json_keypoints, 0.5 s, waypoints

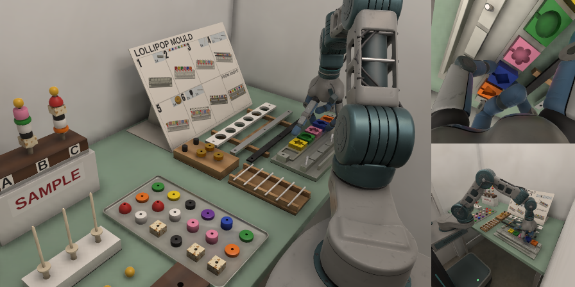R 363 -536 887, -2 -8 -100, 98 -20 0, 36, tips 0 -28 158, 129 0 133, 0 27 159, 23 0 99. Base. Camera 5 511 1434, 50 -69 -52, -79 -61 4
{"arm": {"points": [364.9, -526.0, 1006.4, 335.7, -530.5, 886.8, 390.5, -541.5, 886.9], "thumb": [0.0, -28.2, 158.1], "index": [129.0, 0.0, 133.1], "middle": [0.0, 26.6, 158.9], "ring": [23.4, 0.0, 98.5]}, "base": [0.0, 0.0, 0.000]}

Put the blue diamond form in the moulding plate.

{"arm": {"points": [364.9, -526.0, 1004.3, 335.1, -530.5, 884.7, 391.1, -541.8, 884.8], "thumb": [0.0, -38.2, 157.1], "index": [128.9, 0.0, 133.3], "middle": [0.0, 32.6, 157.9], "ring": [23.3, 0.0, 98.5]}, "base": [0.1, 0.0, 0.000]}
